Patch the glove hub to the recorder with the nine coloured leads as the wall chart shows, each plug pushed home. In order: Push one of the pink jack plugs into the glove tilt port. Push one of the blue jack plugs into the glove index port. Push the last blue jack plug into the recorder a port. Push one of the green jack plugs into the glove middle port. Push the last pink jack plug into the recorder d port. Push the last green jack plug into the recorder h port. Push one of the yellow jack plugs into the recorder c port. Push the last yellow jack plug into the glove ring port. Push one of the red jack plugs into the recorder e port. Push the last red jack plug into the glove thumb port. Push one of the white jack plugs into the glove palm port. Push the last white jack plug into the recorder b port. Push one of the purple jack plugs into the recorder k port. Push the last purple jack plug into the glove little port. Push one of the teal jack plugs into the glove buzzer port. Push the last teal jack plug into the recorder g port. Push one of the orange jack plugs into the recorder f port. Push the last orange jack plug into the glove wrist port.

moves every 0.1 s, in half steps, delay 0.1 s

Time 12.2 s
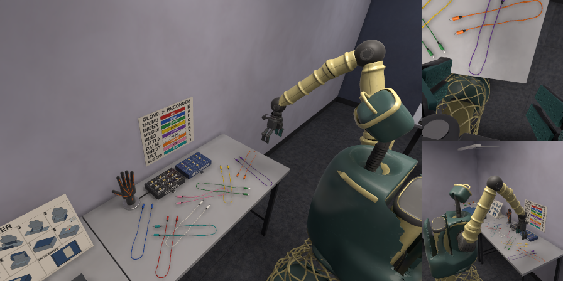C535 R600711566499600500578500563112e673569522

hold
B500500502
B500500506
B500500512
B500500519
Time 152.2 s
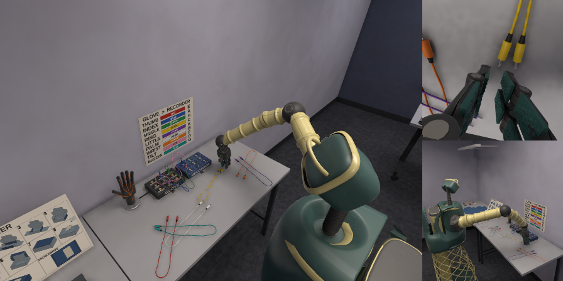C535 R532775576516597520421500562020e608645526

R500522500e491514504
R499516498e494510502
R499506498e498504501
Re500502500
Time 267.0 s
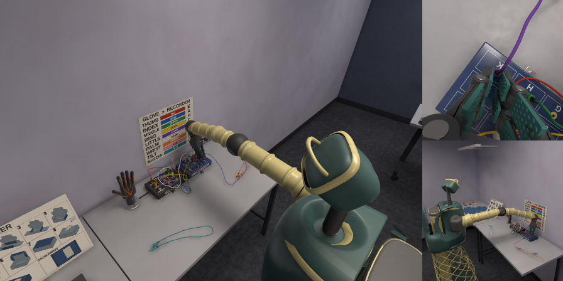C535 R489765586527595488461500408011e538677498

R503520501
R503522501
R503524501
R503524501
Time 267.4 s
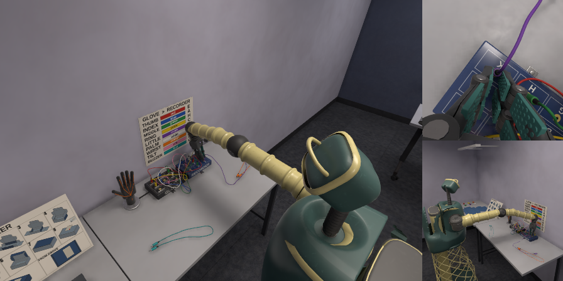C535 R489767586528595488461500408011e538680498

hold
R503518501
R503508501
R503498501
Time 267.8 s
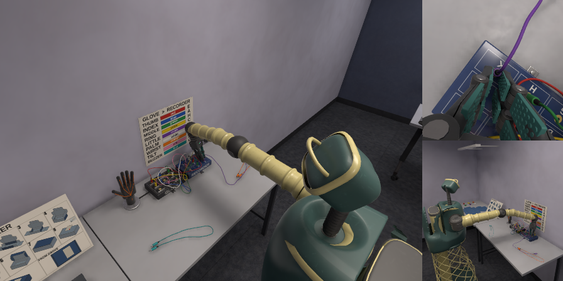C535 R489767586528595488461500408011e538680498

hold
R500496500
hold
hold
R502498499500500500515
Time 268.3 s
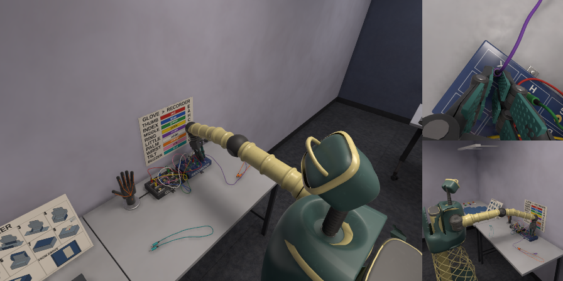C535 R489767586527595488461500408011e538678498

R502498499500500500511
hold
hold
R498492501
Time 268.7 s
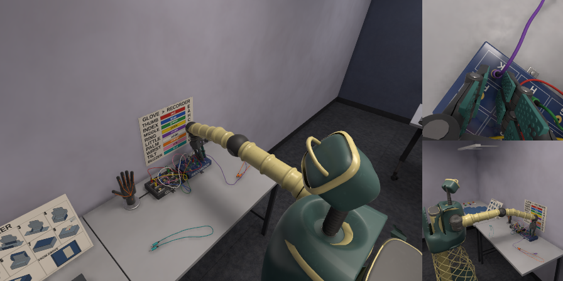C535 R489767587527595488461500408022e538678498

R498480501
R500460500
R499440498
R499424498
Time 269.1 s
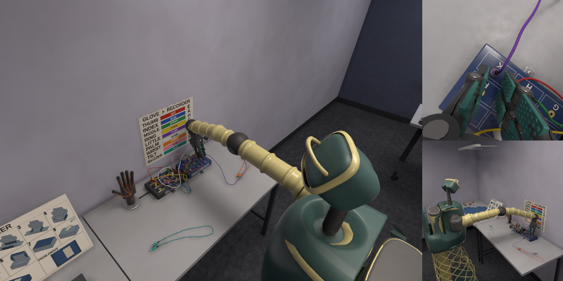C535 R489759587527595488461500408022e538672497

R500414500503502503500
R508418503506506510512
R519430503508512520500
R530450505513516525500
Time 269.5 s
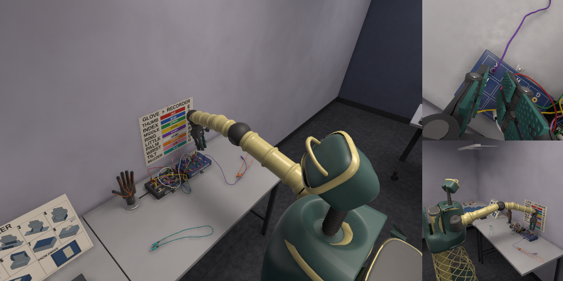C535 R491742587519598491457500410033e539652494

R541470509515516526500
R549484510516516528500
R558488511518516527500
R562488509518516527500
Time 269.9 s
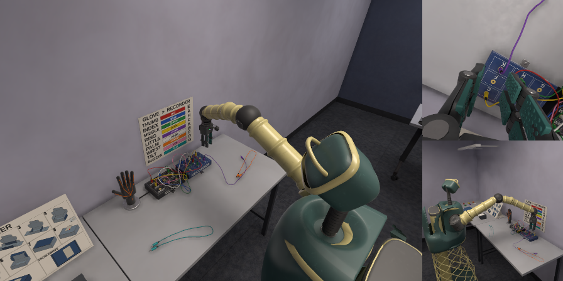C535 R502738589497600502446500416034e548628490

R560490508520516527500
R561492507521516524500
R561494507521516524500
R562494509521516524500
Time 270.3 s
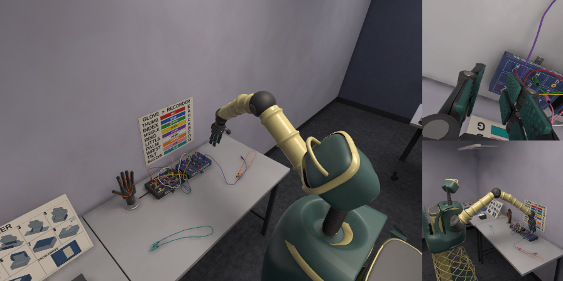C535 R515736591478596519436501424034e562612489

R564494508521516524500
R561494505523516523516
R562494505524516522500
R562496505524516521500
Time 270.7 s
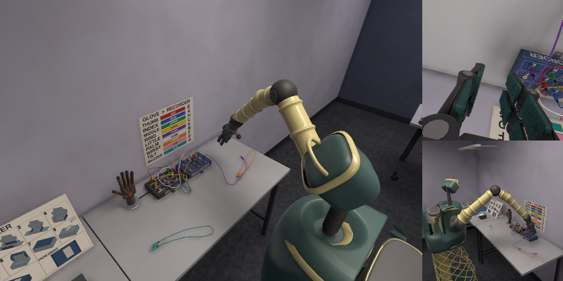C535 R529735593465586538426501432049e587602495

R561498505523516519500
R558500504525516518500e661514549
R557498502525516520500e664530547
R559502502527516519500
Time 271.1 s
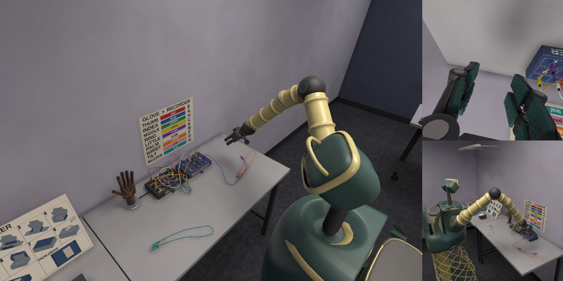C535 R542735594460571558418501442050e621604505

R559512502527516517500
R557528502528516516500
R555548503528516516500
R555564501530516516500e591620547
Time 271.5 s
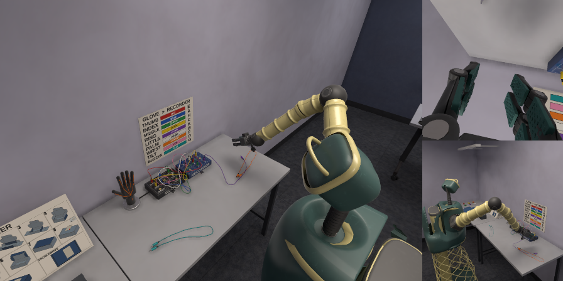C535 R555740594461552576412501453050e650622515

R545572499532516515500e568632545
R532574498527514513500
R523576497519510509500
R512572497513504505500
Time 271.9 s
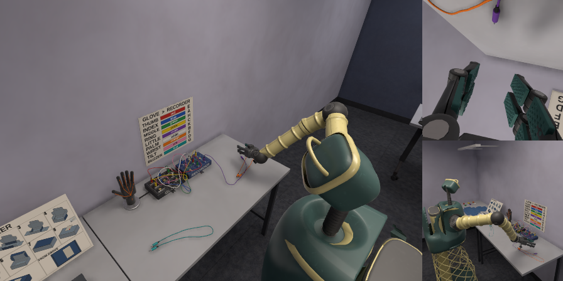C535 R562756595466533588407500464050e658647524

R503568497
R499554498502500499500e472532516
R497536497e474518511
R497518497
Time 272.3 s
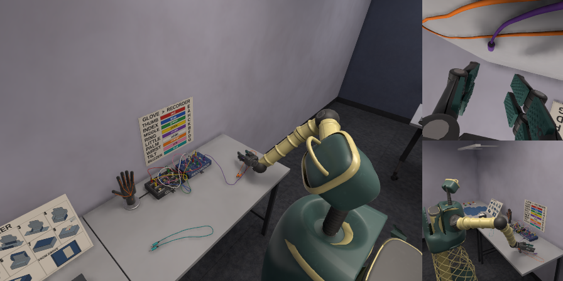C535 R563768595466530589407501464050e653655527

hold
hold
R499500498
hold
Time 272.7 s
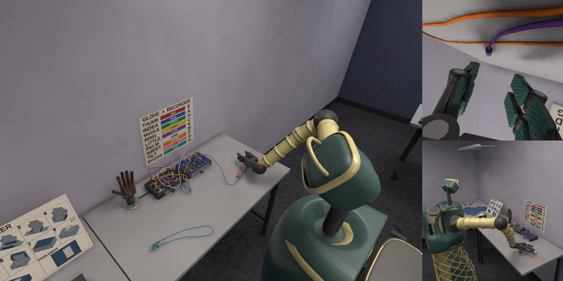C535 R563769594466530589407500464050e653656527

hold
hold
R498498496
hold
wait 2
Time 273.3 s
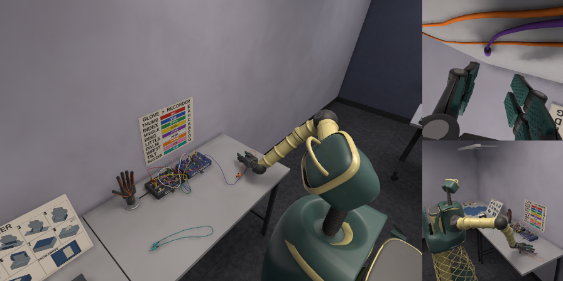C535 R563769594466530589407500464050e653656527

R504508509500498500492
R510518520500494500500
R514522524500492500500
R513518525500494500500
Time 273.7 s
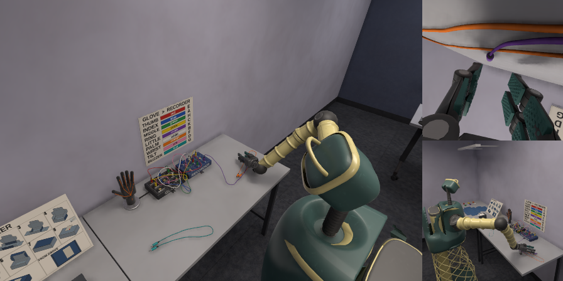C535 R565772598463530588408501461042e654658528

R505518522
R499518518
R497514510
R499510503
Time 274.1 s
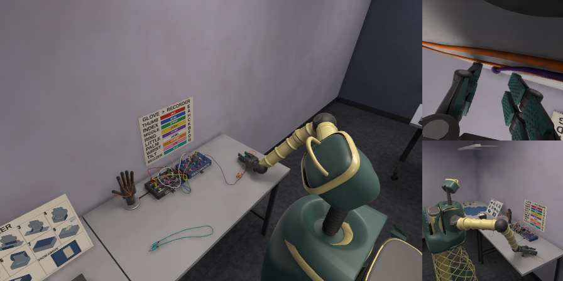C535 R565776602462530587408501460042e653661529

R502508499
R499508498
hold
hold
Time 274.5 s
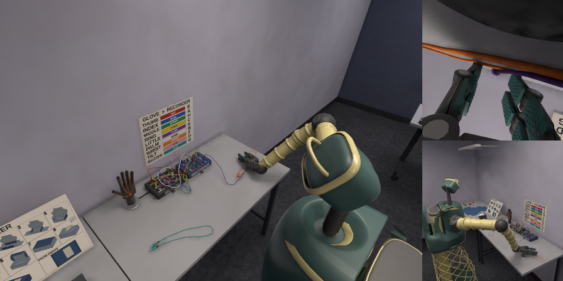C535 R565776602462529588408501460042e652662529

R500504500
R500502500498500501460
R500502500498500501460
R497502499498500501463
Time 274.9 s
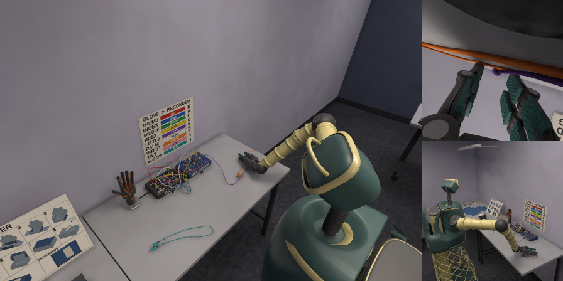C535 R565776602462529588408502460015e653662529

hold
hold
R499490498e506492498
R499474498496500502500e510478494
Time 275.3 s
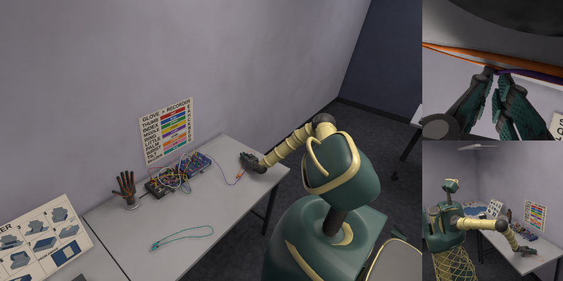C535 R565775602462530588408501460011e653661529

R492448497494504500500e506456489
R485426495490512496500e494434485
R472412490484520493500e465408482
R458412483480526493500
